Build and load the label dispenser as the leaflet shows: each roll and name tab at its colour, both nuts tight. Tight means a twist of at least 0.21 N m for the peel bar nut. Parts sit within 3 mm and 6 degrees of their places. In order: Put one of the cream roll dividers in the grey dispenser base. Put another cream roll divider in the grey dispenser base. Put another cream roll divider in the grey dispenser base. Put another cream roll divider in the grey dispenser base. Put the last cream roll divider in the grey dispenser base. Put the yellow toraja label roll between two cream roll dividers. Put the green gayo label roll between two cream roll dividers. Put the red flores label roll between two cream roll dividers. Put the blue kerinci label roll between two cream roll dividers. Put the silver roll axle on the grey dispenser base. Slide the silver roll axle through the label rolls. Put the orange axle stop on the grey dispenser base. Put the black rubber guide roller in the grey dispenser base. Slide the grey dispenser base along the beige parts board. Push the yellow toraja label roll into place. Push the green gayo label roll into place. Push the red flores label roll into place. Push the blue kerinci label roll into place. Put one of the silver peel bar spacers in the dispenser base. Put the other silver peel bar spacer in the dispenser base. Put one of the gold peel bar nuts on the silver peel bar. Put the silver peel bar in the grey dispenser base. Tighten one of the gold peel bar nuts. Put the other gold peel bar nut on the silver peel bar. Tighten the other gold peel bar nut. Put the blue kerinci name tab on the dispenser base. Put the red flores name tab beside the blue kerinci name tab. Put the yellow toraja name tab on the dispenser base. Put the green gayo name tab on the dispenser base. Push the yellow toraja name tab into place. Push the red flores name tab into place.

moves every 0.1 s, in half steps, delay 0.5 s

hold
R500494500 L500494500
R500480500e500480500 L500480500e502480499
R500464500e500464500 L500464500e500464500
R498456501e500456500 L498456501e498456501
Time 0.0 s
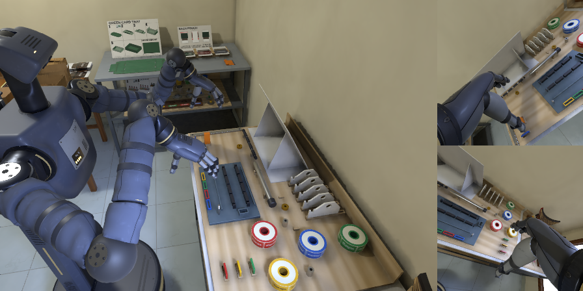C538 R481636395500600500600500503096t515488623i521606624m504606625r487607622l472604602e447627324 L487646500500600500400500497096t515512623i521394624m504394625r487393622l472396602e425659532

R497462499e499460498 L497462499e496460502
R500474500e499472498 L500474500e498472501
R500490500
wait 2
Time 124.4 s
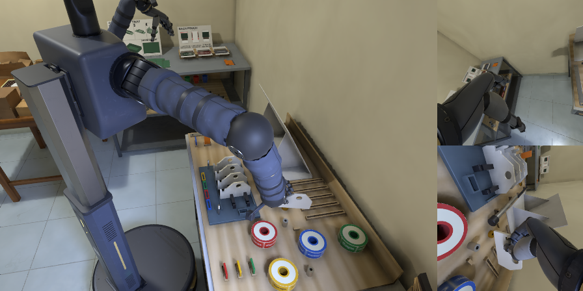C538 R556693416564576514470508595000t517541623i516557626m504553624r488548620l473551610e514582361 L434603590500600500433500426096t515512623i521394624m504394625r487393622l472396602e369617568

R413508525t496529485i496480491r501495497
R414508527
R420508526
R431508522
R450508514
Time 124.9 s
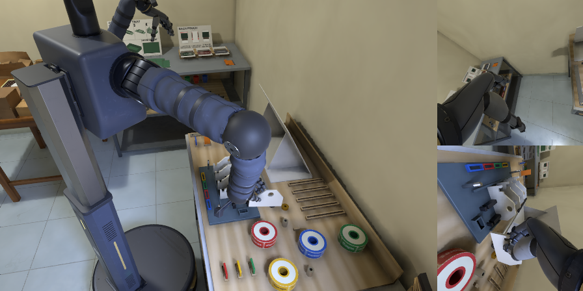C538 R532694420564576514470508595000t518540624i524556626m504553625r488551622l473551610e513580360 L434603590500600500433500426096t515512623i521394624m504394625r487393622l472396602e369617568

R473510509
R491510504
R498506501t495529484r500496498
hold
hold
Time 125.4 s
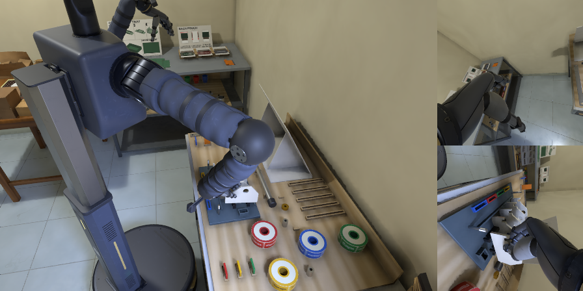C538 R511696426564576514470508595000t518540624i523555626m504553625r488551621l473551610e516588363 L434603590500600500433500426096t515512623i521394624m504394625r487393622l472396602e369617568

hold
hold
R502500499500498500500t495530485m501493497r501494497
R501500497502496499500
R501502497503494497500
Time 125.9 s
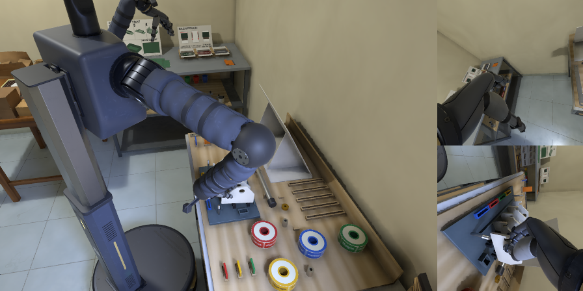C538 R509698427564576514470508595000t518540623i523555626m504553625r488551621l473551610e517591365 L434603590500600500433500426096t515512623i521394624m504394625r487393622l472396602e369617568

R498504496502492495500
R500504496504492494500
R502504495505492496500
R503504497503494497500
R502504499503496497500
R501502502t494530484i496480490
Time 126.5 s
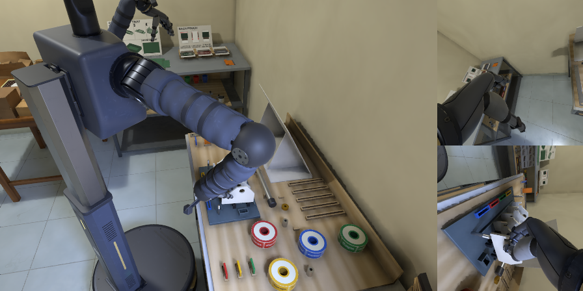C538 R509698426564575517467507594000t517539624i523555626m504553625r487551621l473551610e517591365 L434603590500600500433500426096t515512623i521394624m504394625r487393622l472396602e369617568

hold
hold
hold
hold
hold
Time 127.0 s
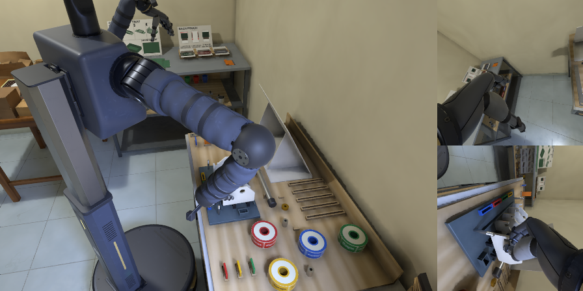C538 R510699426566572523462505592000t517539624i523555626m504553625r487551621l473551610e517592366 L434603590500600500433500426096t515512623i521394624m504394625r487393622l472396602e369617568

hold
R498500501502502499500
R496502502502504499500
hold
hold
R500500500
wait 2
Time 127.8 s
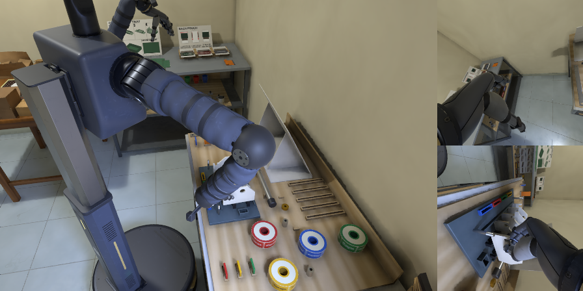C538 R510699426566571523463504593000t516540624i522555626m504553625r487551621l473551610e517593366 L434603590500600500433500426096t515512623i521394624m504394625r487393622l472396602e369617568

R500502500t494530485
hold
hold
hold
R500500500
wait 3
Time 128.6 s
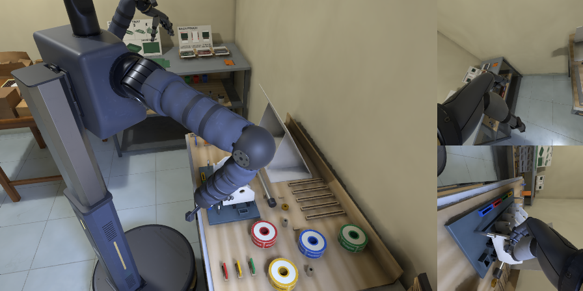C538 R510700426566571523463504593000t516539624i522555626m504553625r487551621l473551610e517594366 L434603590500600500433500426096t515512623i521394624m504394625r487393622l472396602e369617568

R498502501
hold
hold
R500500500
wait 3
Rt493530484r502493497
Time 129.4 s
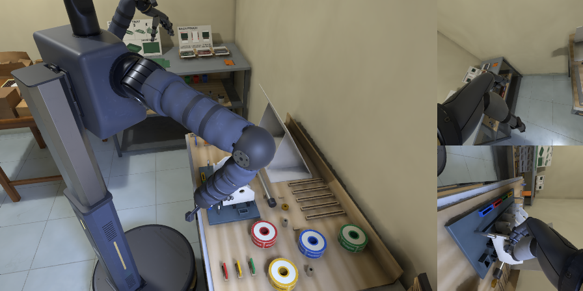C538 R509700426566571523463504593000t516539624i522555626m504553625r487551621l473551610e518594367 L434603590500600500433500426096t515512623i521394624m504394625r487393622l472396602e369617568

R500500500501502502500
hold
Rr501495497
hold
R500500500501502502500
hold
Rr500496498
R500502500498500501500
hold
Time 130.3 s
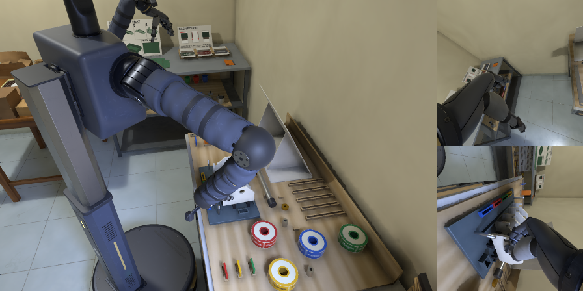C538 R509700426566572522464504593000t516539624i522555626m504553625r489551621l473551610e518594367 L434603590500600500433500426096t515512623i521394624m504394625r487393622l472396602e369617568

R500500500
R500498500501502502500
R500500500
R500502500500500500500
hold
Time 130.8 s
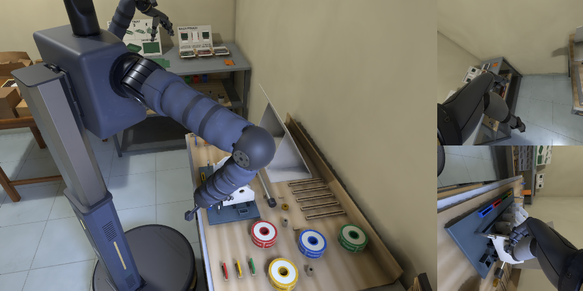C538 R509700426566572522465504594000t515539624i522554626m504553625r488552621l473551610e518594367 L434603590500600500433500426096t515512623i521394624m504394625r487393622l472396602e369617568

hold
R500500500
R500500500500502500500
hold
hold
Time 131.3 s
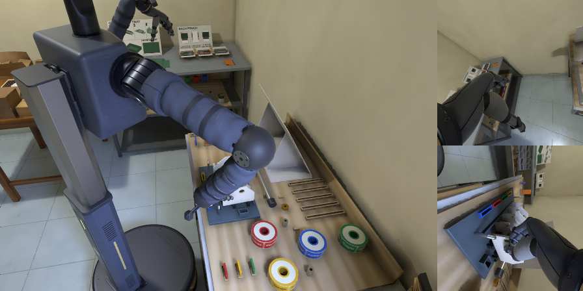C538 R509700427566572521465504594000t515539624i522554626m504553625r488552621l473551610e518594367 L434603590500600500433500426096t515512623i521394624m504394625r487393622l472396602e369617568

R500500500500502500500
hold
R499500503500502500500
hold
hold
R500500500500502500500
